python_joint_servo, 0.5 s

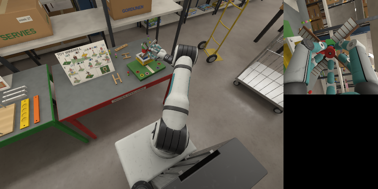R joints 43 66 74 109 74 -74, 758 -329 243, 92 39 -1, 36 -85 38, 41, tips 0 -28 147, 27 -8 146, 17 23 146, -17 23 146, -27 -9 147. Torso joints 734. Base. Camera 6 151 888, 49 -25 -83, -46 -89 0
arm.servo_j([0.742, 1.151, 1.283, 1.899, 1.291, -1.299])
arm.gripper.move(0.041)
arm.move_thumb(0.000, -0.028, 0.147)
arm.move_index(0.027, -0.008, 0.146)
arm.move_middle(0.017, 0.023, 0.146)
arm.move_ring(-0.017, 0.023, 0.146)
arm.move_little(-0.027, -0.009, 0.147)
torso.move(0.734)
base.move(0.000, 0.000, 0.000)

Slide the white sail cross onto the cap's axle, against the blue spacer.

arm.servo_j([0.685, 1.060, 1.497, 2.193, 1.204, -1.505])
arm.gripper.move(0.042)
arm.move_thumb(0.000, -0.029, 0.147)
arm.move_index(0.028, -0.009, 0.146)
arm.move_middle(0.017, 0.024, 0.147)
arm.move_ring(-0.017, 0.024, 0.146)
arm.move_little(-0.028, -0.009, 0.147)
